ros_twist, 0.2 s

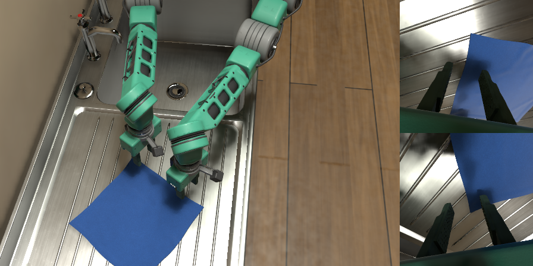R 587 20 56, 8 -2 -100, 96 -26 9, 46. L 630 172 55, 8 -2 -100, 96 -26 9, 46. Base. Camera 1040 411 1113, -47 -22 -85, -39 92 -2

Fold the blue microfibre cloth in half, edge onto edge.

right_twist: {linear: {x: 0.065, y: -0.006, z: -0.135}, angular: {x: 0.00, y: 0.00, z: 0.04}}
right_gripper: {position: 0.046}
left_twist: {linear: {x: 0.069, y: -0.009, z: -0.130}, angular: {x: 0.00, y: 0.00, z: 0.04}}
left_gripper: {position: 0.046}
cmd_vel: {linear: {x: 0.001, y: -0.002}, angular: {z: 0.00}}
